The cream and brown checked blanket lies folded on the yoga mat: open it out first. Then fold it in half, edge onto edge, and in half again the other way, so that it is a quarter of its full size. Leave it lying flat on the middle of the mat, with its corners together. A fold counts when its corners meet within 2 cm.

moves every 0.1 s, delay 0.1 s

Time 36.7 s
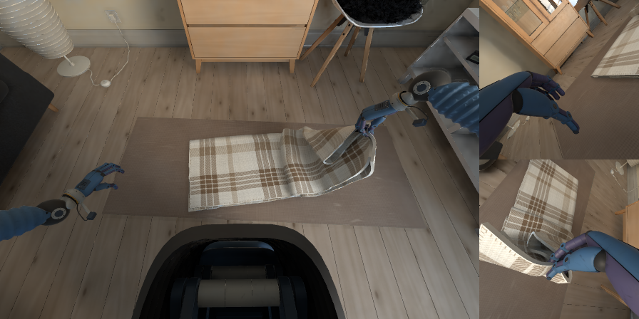C565 R643653349534593487413536534003t512528644i525543643m509548645r489544638e688571240 L362689308514591539469542415065t515498643i523418642m506418642r489417637e311550209

R559529498500506499500
R557532498500506498500e500503497
R555536498500505498500e498507501
R552539498500504498500e496513504
R549543497500503498500e494518507
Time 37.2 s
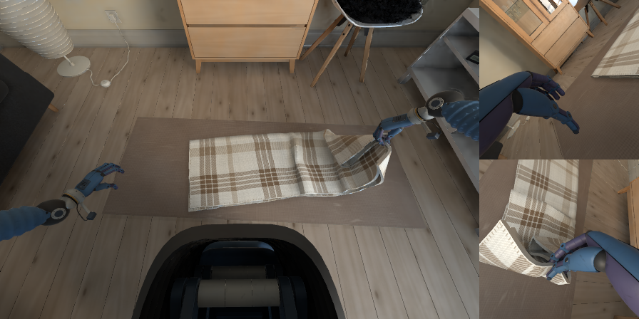C565 R674671348533593483417538542003t512528644i525543643m509548645r489543638e688571236 L362689308514591540469542414065t515498643i523418642m506418642r489417637e311550209

R546546497500503498500
R543549497
R539552496500501498500
R535554496
R532556496500501498500t506539494
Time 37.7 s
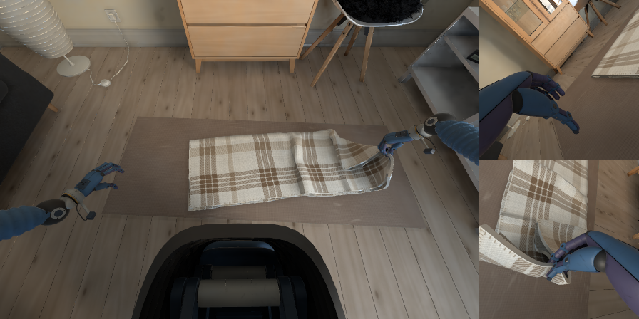C565 R698698346534592481420539545003t512528644i524543643m509549645r489543638e684583241 L362689308514591539469542414065t515498643i523418642m506418642r489417637e311550209

R531557495499500497500e474538527
R528553495e470536530
R525545497e468535531
R519536498500500498500e469530530
R512526498e473523526
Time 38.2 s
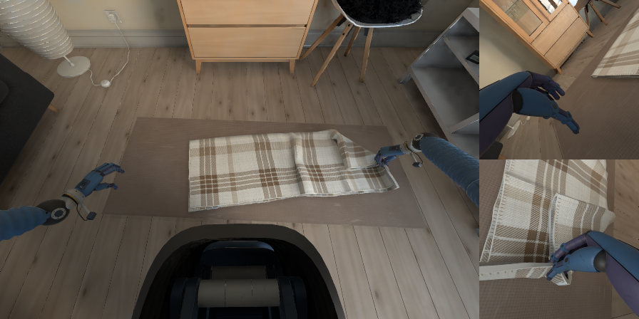C565 R714727343535591480421541545003t512528644i524542643m509548645r489542638e670603254 L362689308514591539469542414065t515498643i523418642m506418642r489417637e311550209

R507513500500500498500 L500498500
hold
R499500500
L500498500
hold
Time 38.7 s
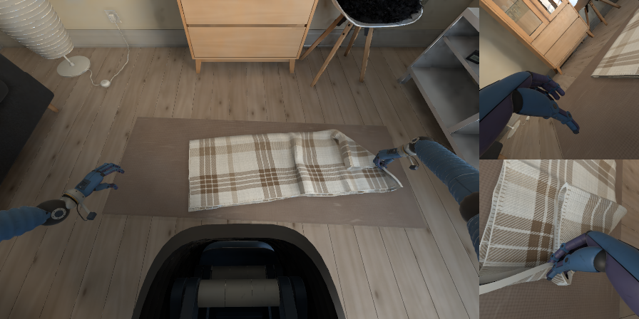C565 R717733343537591479421542545003t511528644i524542643m509548645r489542638e663609261 L362689308514591540469542414065t515498643i523418642m506418642r489417637e311550209

hold
hold
R501497500t506538494m496483491
R504495499t505523499i497495495m497495495r500506500
R508492499t504495501i500518500m498513498r500520501
R512489498t504476499i501534500m499527498r500533501
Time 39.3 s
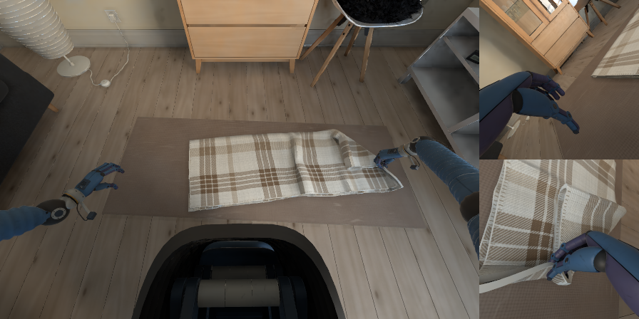C565 R718732343537591479421542545004t511529644i524545643m507551645r489546638e663608261 L362689308514591540469542414065t515498643i523418642m506418642r489417637e311550209

R517486497t504469498i499533499m499523498r501528500
R520482496t501475497i498525499m499517498r500515499
R517477495t500491499i498509499m500510499r500510499
R512471493501501500500
R510466487504506502500
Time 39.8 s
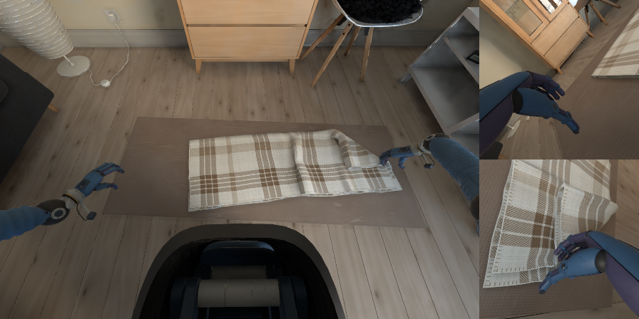C565 R727723341537591479422542545066t515501643i523582642m506580642r490579638e665605261 L362689308514591540469542414065t515498643i523418642m506418642r489417637e311550209

R508463482507513504500t500501500e534472454
R503469480511519506500e533471448
R497479479514523507500e527474447 L500499500
R493486479515525508500e522476450
R492488480515525508500e518475455
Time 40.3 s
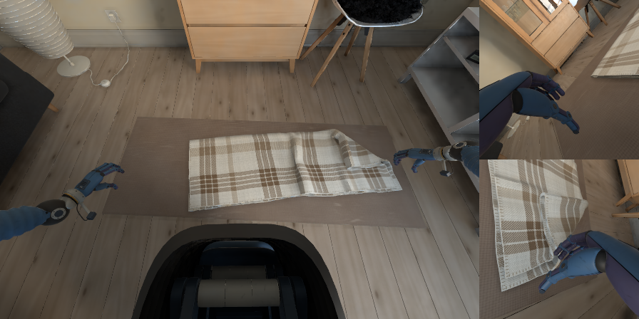C565 R727709332524596487437526573065t515502643i523582642m506582642r490582638e683590235 L362689308514591540469542415065t515498643i523418642m506418642r489417637e311550209

R491492481514523508500e514476464 L500500499
R492494483513521507500e510478470
R493495485512518506500e507483476
R494497487510514505500
R495498489508512504500
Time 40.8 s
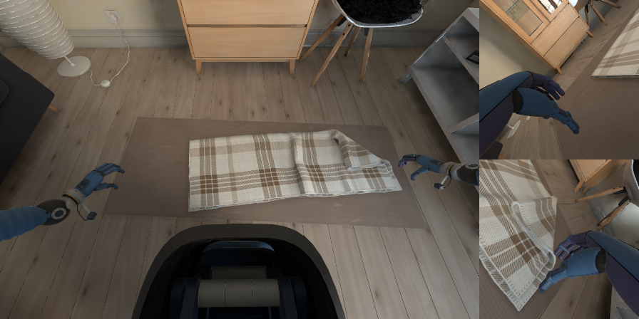C565 R723706325510599503468500595065t515502643i523582642m506582642r490582638e690576217 L362689308514591540469542415065t515498643i523418642m506418642r489417637e311550209

R495498490508511504500
R494498490508511504500
R494500490507510503500 L500498500
R495501490507509503500
R495501490508509503500
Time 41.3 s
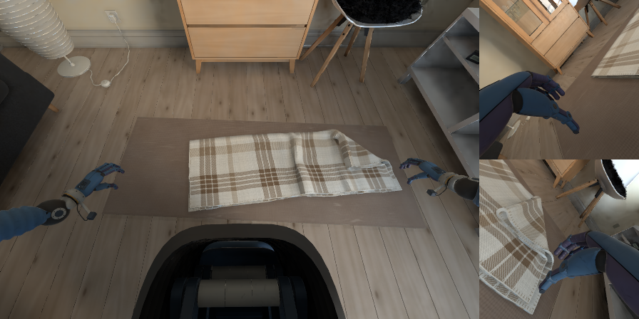C565 R719706320506599515488486598065t515502643i523582642m506582642r490582638e691576206 L362689309514591540469542415065t515498643i523418642m506418642r489417637e311550209

R495501490508509503500
R494505489509508503500
R494515488511505503500
R493524486513502503500
R493526489512499502500
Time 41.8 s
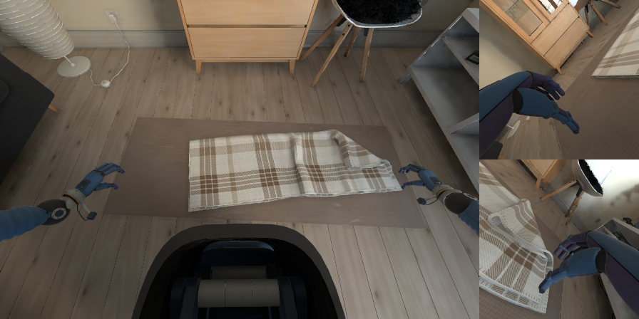C565 R717711315502595531502469595065t515502643i523582642m506582642r490582638e684592188 L362689309514591540469542415065t515498643i523418642m506418642r489417637e311550209

R495525492510497500500e463559487
R496516496506497500500e474540496
R497507498502498500500e488518500
R500498501e497504502
Re499501502
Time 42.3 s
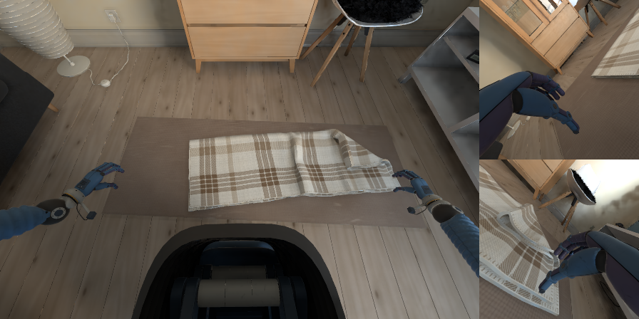C565 R715720313500591542499458591065t515502643i523582642m506582642r490582638e669616180 L362688309514591540469542415065t515498643i523418642m506418642r489417637e311550209

hold
hold
hold
L501499500
L504500500
L509503499500501500500
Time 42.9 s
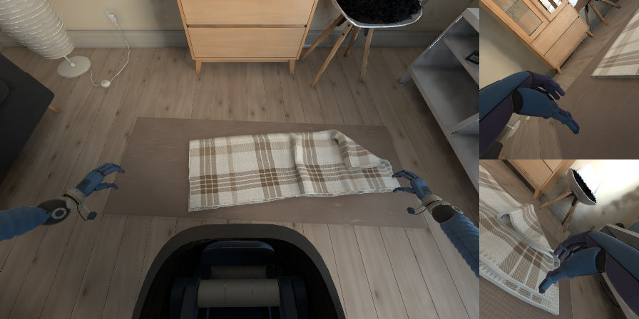C565 R715720313500591542499458591065t515502643i523582642m506582642r490582638e669617180 L363689309514591540469542414065t515498643i523418642m506418642r489417637e311551209

L515505499500503499500
L520507499499503498500
L525509498499504498500
L530511497499505498500e503526495
L534512497500505498500e504530494
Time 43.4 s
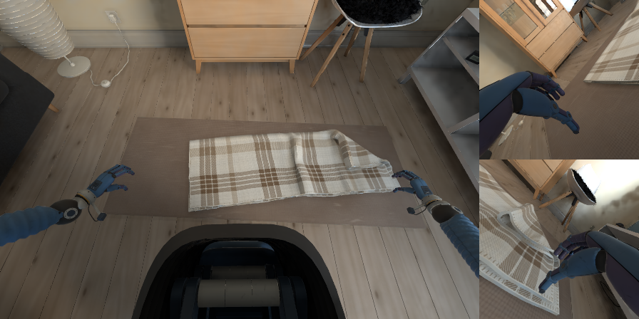C565 R715720313500591542499458591065t515502643i523582642m506582642r490582638e669617180 L373694308518591538465542416065t515498643i523418642m506418642r489417637e311557209

L538513496500505498500e506535492
L542512496499506497500e507536491
L544512495499506497500e509539489
L546511494500506497500e511541487
L547510494501507497500e513542485
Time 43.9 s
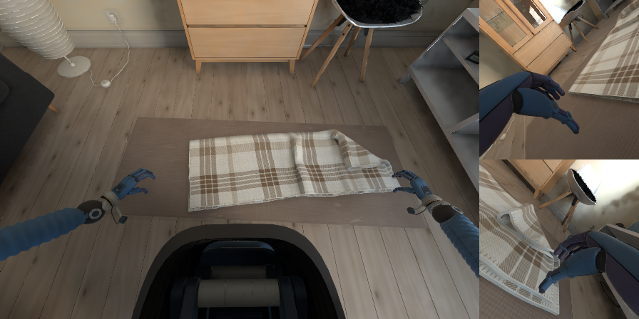C565 R715720313500591542499458591065t515502643i523582642m506582642r490582638e669616180 L396701306526590534459542419065t515498643i523418642m506418642r489417637e315575205

L546508494501506498500e515543483
L544508493501505498500e518544481
L543506492501505498500e520542479
L541504493502505498500e522541478
L538504492502505499500e524540476
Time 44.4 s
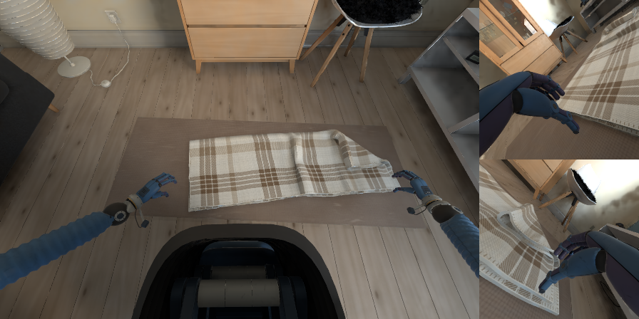C565 R714720313500591542499458591065t515502643i523582642m506582642r490582638e669617180 L420706302533589533452545425065t515498643i523418642m506418642r489417637e323598195

L534503492501504500500e525538474
L530501493501503500500
L527501492502502500500
L523501492e530531471
L519501492501501501500e530528472
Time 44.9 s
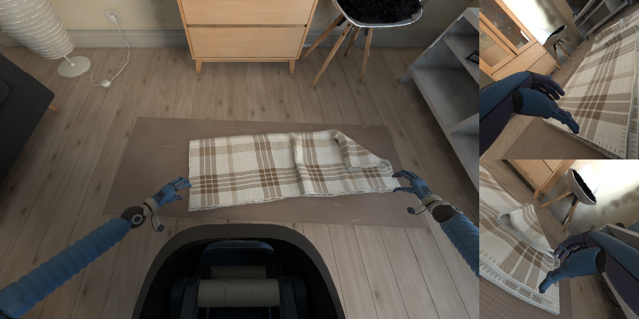C565 R714720313500591542499458591065t515502643i523582642m506582642r490582638e669616180 L437707298535588533448547429065t515498643i523418642m506418642r489417637e337617180

L515501493501501502500e530524473
L512502493501500502500
L509501492500499502500
L506502492500499502500e529517473
L503502492500499503500e527515476
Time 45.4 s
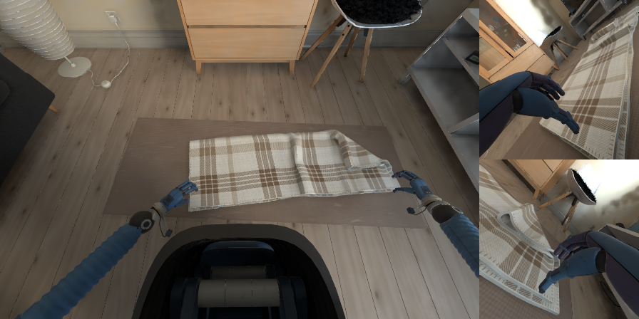C565 R714721313500591542499458591065t515502643i523582642m506582642r490582638e668617180 L443709294531589534446546430065t515498643i523418642m506418642r489417637e352630165

L502502493e525512479
L501502493500499502500e523510481
L500501494500499502500e520508484
L499502494499499502500e518507486
L499500496e514505489
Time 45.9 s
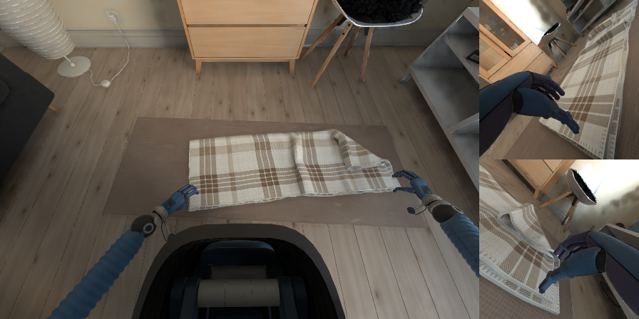C565 R714720313500591542499458591065t515502643i523582642m506582642r490582638e669616180 L444710290527590534445543429065t515498643i523418642m506418642r489417637e364635154

L499499497500500501500e510503493
L500500498e506502496
Le504502498
hold
hold
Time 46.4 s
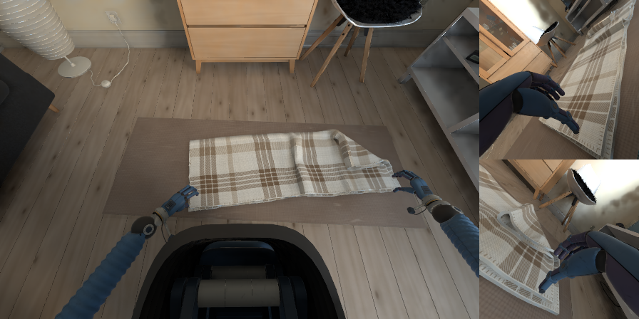C565 R714721313500591542499458591065t515502643i523582642m506582642r490582638e668616180 L443711290526591534444542428065t515498643i523418642m506418642r489417637e369636150

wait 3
L499499499
L498500499
hold
L500499500
hold
R500498500 L500500500
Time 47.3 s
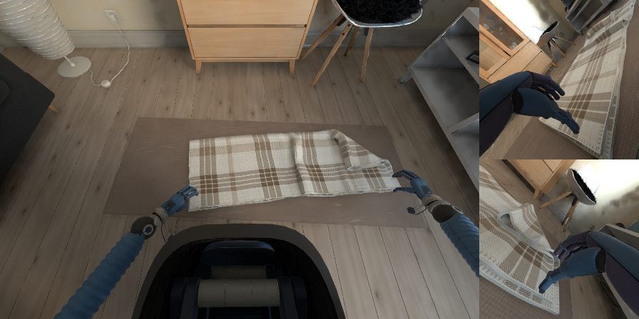C565 R714720313500591542499458591065t515502643i523582642m506582642r490582638e668616180 L443711289526591534444542428065t515498643i523418642m506418642r489417637e368636150

R504504502501501500500 L499509499
R508511504e489519513 L498521499
R512517506500501500500e484527519 L498530499
R515518507500502499500e481530524 L497533500
R513519506500502500500e480528524 L497533499
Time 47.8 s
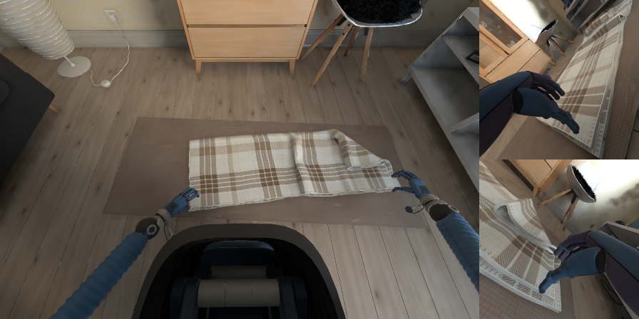C565 R718727315500590543501457590065t515502643i523582642m506582642r490582638e665623185 L443721289526591534445542428065t515498643i523418642m506418642r489417637e364635155

R510516506500502500500e482523524 L497529500
R506515504e485520521 L499526499
R503511504e488514517 L499519501
R501506502 L500511501
R501500501 L500502501
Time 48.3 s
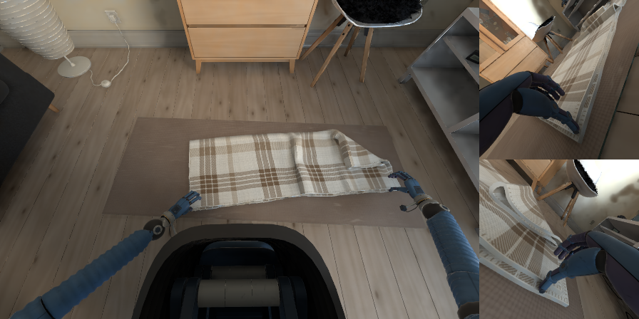C565 R722736318501591543503457590065t515502643i523582642m506582642r490582638e656635196 L442736289526591534445542428065t515498643i523418642m506418642r489417637e350631176

hold
R500498500t499499500
Rt499501500i500499500m500499500r500498500 Lt500499500i500502500m500501500r500501500
R500498502t500505500i500495500m500495500r500495500 L502499502t500495501i500505500m500505500r500505500
R500498504r500495500 L503499504i500505500
R500497506t500505500i500495500m500495500r500495500 L504499505t500495501i500505500m500505500r500505500
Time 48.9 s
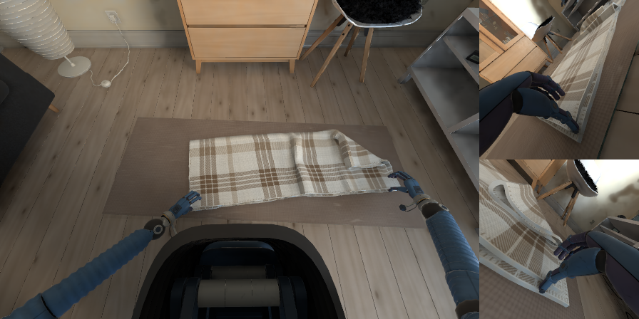C565 R723736318501591542503458591063t515503643i523581642m506580642r490580638e656635197 L442736289526591533444542428062t515497643i523420642m506419642r489419637e349631178

R500497506t499505500i500496500m500495500r500495500 L504499505t500496500i500506500m500505500r500505500
R500497506t499505500i500496500m500495500r500495500 L504499505t500496500i500506500m500505500r500505500
R500497506t500505500i500496500m500495500r500495500 L504499505t500495500i500506499m500505500r500505500
R500497506t500505500i500496500m500495500r500495500 L504499504t500495500i500506499m500505500r500505500
R500497506t500505500i500496500m500495500r500495500 L504498504t500495500i500505500m500505500r500505500
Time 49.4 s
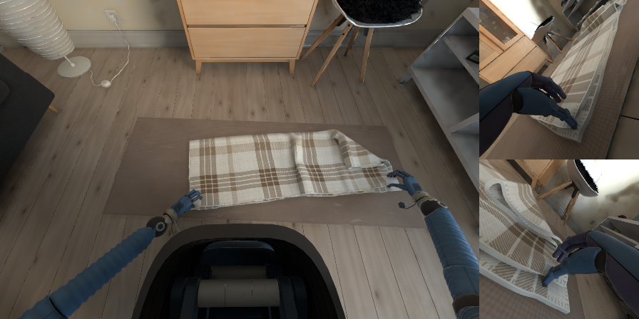C565 R723736321501591542503458590044t515514644i523573642m506572642r490572638e656635200 L444736292526591533444542428047t515490644i523430642m506428642r489427637e354635175

R500497506t500505500i500496500m500495500r500495500 L505498504t500495500i500504500m500505500r500505500
R500497506t500505500i500496500m500495500r500495500 L504498505t500495500i500504500m500505500r500504500
R500498506t500505500i500496500m500495500r500495500 L504499505t500495500i500505500m500505500r500504500
R500498505t499505500i500496500m500495500r500495500 L503499505t500495500m500505500r500504500
R500497503t499505500i500496500m500495500r500495500 L502499503t500495500i500504500m500505500r500504500
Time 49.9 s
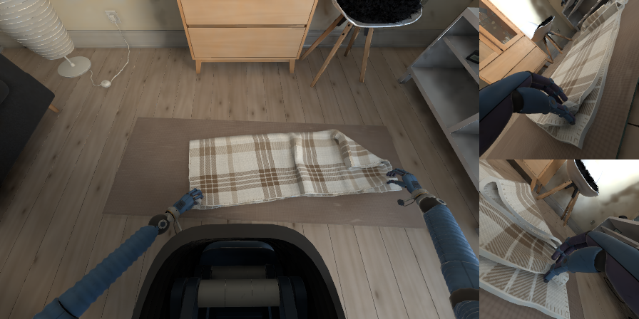C565 R723736325501591542503457590029t515522644i523567642m506564642r490564638e656636203 L446736294526591533444542428030t515481644i523437642m506436642r489434637e360639172

R500497502t500505500i500496500m500495500r500495500 Lt500495500i500505500m500505500r500504500
Rt500505500i500496500m500495500r500495500 Lt500495500m500505500r500504500
Ri500496500m500495500r500495500 Lt500495500i500505500m500505500r500504500
Rt500504499i500496500m500495500r500495500 Lt500495500i500505500m500505500r500504500
Rt500504499i500496500m500495499r500495500 Lt500495500i500505500m500505500r500504500
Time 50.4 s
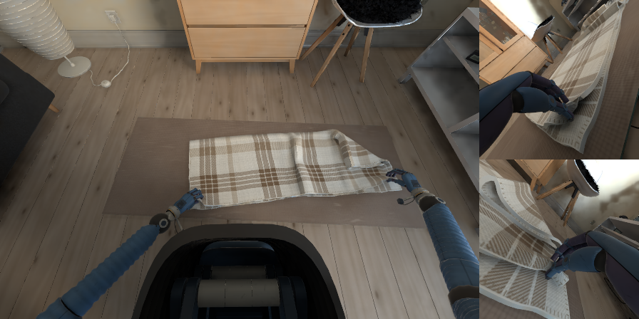C565 R723736326501591542503458591016t515528644i523561642m506557642r490556638e656636204 L447736295526591534444542428017t515475644i523443642m506443642r489441637e361640172

Rt500505499i500496500m500494499r500495500 Li499506500m500505500r500505500
Rt500501500i500495500m500494499r500494500 Lt500499500i499506500m500505500r500505500
Ri500495500m500499499r500494500 Lt500499500i499507499m500506499r500505500
R500496500i500494500r500494500 L500498501t500499500i500508499m500506499r500506500
R499490501t500501500i500494499r500494499 L501491502t500499500i500508499m500506499r500506500
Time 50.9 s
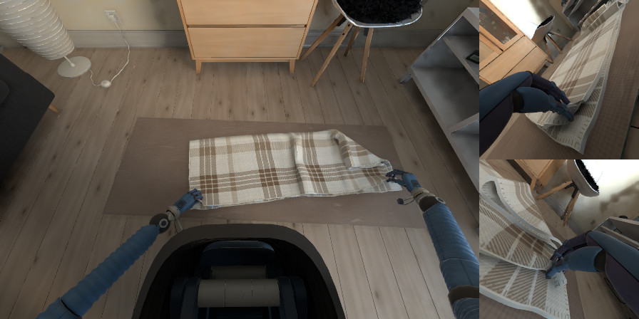C565 R723736326501591542503457590012t515528644i523556643m506553643r490548638e655636204 L447736295526591534444542428013t515476644i523448644m506449643r489446638e361640172

R498481503t500501500i500493499 L502482503t500499500i499504499m500506499r500506499
R497471505t500501500i500493499e514485486 L503473505t500499500m500506499r500507499
R497465507t499500500i499493499e518480484 L503467507t499500500m500507499r500507499
R496463507i499497499r500502499e517479485 L503465507t500488501i498510496m500504498r501507499
R495466506t500514500i498492496m500497499e515481488 L503467507t501474499i496517492m500506495
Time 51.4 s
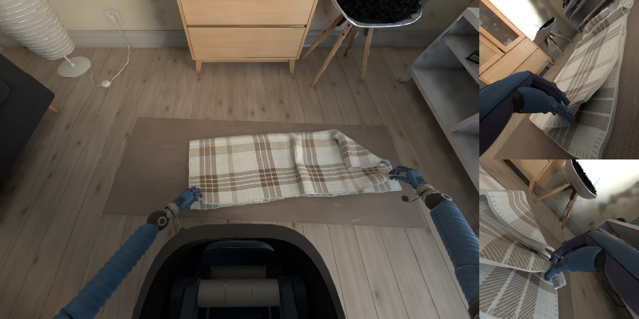C565 R722726328502591542503458591013t515524644i524551643m506554642r489545638e661629198 L448726298526591534444542429013t515481644i524451644m506454643r489454638e371644162

R497471506t501529498i497486493m499494497e513484492 L502473506500499500500t502459496i494522489m500509493
R498479504t502540495i496481490m499491496e509489496 L501481504i494520489r501507496
R498489502t502538494i495481490e504495499 L501489502
Rm500491496 Lr500507496
Rt502537493 Lr500506497
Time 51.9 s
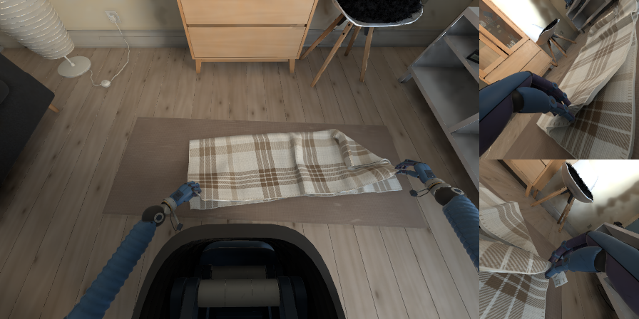C565 R720714331502591542503458590008t515528645i524550643m506553641r489549638e667621193 L449714300526591534445542428009t515479645i524454643m507455642r490455638e378646157

R500497500i497480490r500497499
R500496500 L500498500
hold
R500497499m499491496
hold
hold
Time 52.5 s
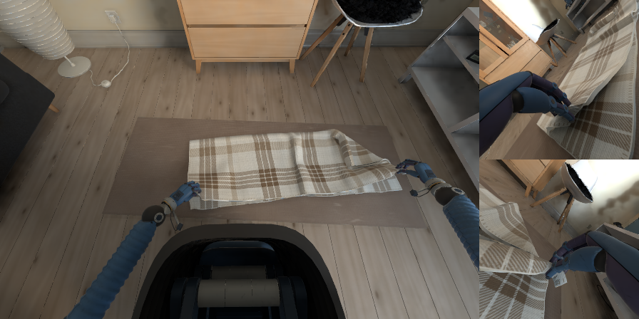C565 R720713330501590543503457590008t514528644i522550643m506553641r489548638e667621193 L449714300526591534445542428009t515479645i524454643m507455642r489455638e378646157

hold
R496489504499499500500 L496491506
R492480510499498500500 L491483514
R489468516499497500500 L485472523
R485461520499496500500 L481465529499499501500
R481453525499495500500e525461510 L478458535e496507525
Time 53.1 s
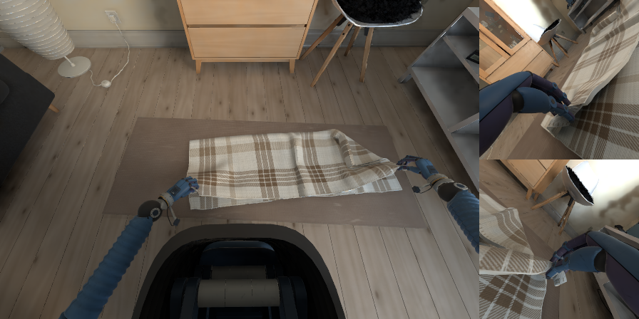C565 R717707334500591542500458591008t514528644i522550643m505552641r489548638e672615193 L446707306526591534445542428009t515479645i524454643m507455642r489455638e376647161

R479451527499494500500e526456515 L477456538e492506531
R479449528499494500500e525454518 L476454540499499500500e487504536
R479448528498494500500 L475454540e486502538
R479448528498494500500 L475453540e484500540
R479447528499494500500m500491496 L476453539500499501500e484498542
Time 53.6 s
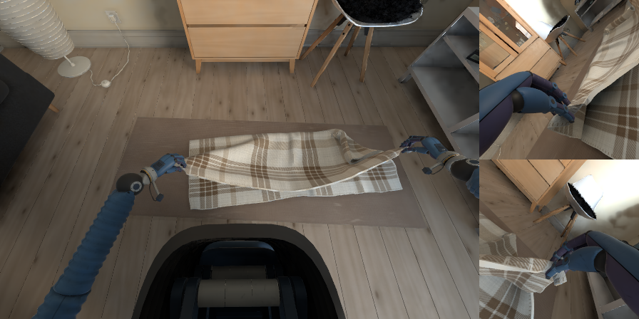C565 R706682349497592539491460591008t515528644i522550643m505552641r489547638e685590200 L433685326525591532446541427009t515479645i524454642m507455642r489454638e371649177

R478449527499494500500 L475454539e483497543
R479447528499494500500 L475453539e483494545
R479447528499494500500 L475453539499499501500e483491546
R480448527499494500500e502487517 L475453539e484489547
R480449527500495500500e499501514 L475453538e485488546
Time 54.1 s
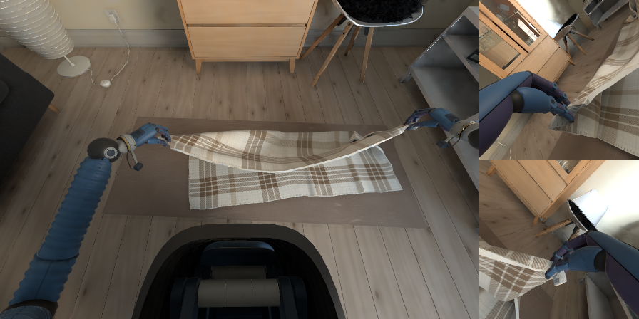C565 R694655364493593537481462591008t516528644i522550643m505552641r489547637e692566213 L421661347523592532446539426009t515479645i524455642m507455642r489454639e361646200

R481452527500495501500 L476454537500499500500
R481449529501496501500 L476453538501498500500
R480449529501496501500 L476452539
R480449529502496501500 L476452538502498500500
R481449530502497500500 L476452538503498500500
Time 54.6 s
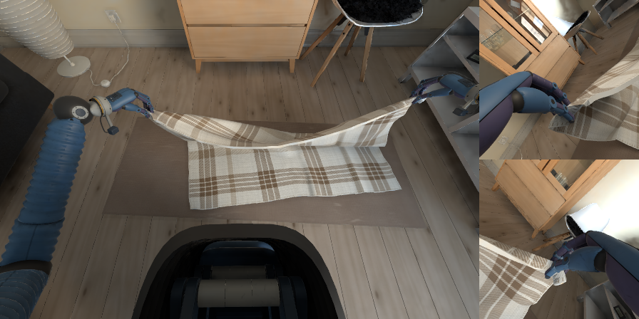C565 R684630380490592537474462589008t516528644i522550643m505552641r489546637e692566220 L408636368523592532447539425009t514479645i524455642m507455642r489454639e354638224

R481450531503497501500 L477452538503498499500e498485543
R482449531504498501500 L477451538503497499500e500485543
R482450531504498501500e490513532 L477451537504497499500e501483542
R482449531504498501500t501537494i496479490m500491496 L477449537505497499500
R483450532505499502500 L478450537505497498500
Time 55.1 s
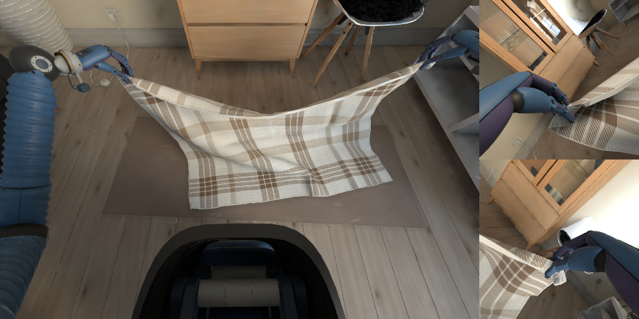C566 R674604396486590541470457585008t517529644i522550643m505552641r489546637e688573234 L397611389523590537451544425009t514478645i524455642m507455642r489454639e352628246

R484452532506500502500 L479451537505497498500
R484452532506500502500 L479450537506497498500
R484450532507500502500e484504539 L479449536507496498500
R484450533507500502500e483500539 L479449535508496497500
R484450533507501502500e481500541 L480449535508496497500
